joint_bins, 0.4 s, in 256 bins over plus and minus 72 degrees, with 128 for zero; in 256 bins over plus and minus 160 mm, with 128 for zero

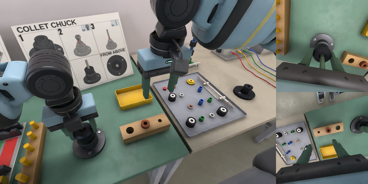R joints 134 42 -81 114 105 -102 75, 447 -172 976, 0 0 -100, 0 100 0, 66. L joints 125 24 -88 108 93 -92 -93, 455 56 875, 0 0 -100, 6 -100 0, 52. Torso joints 326. Base. Camera 217 -28 1229, 67 -24 -70, -34 -94 0

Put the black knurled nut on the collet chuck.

128 128 128 128 128 128 128 153 127 127 129 127 128 127 38 99 128 128 128 128
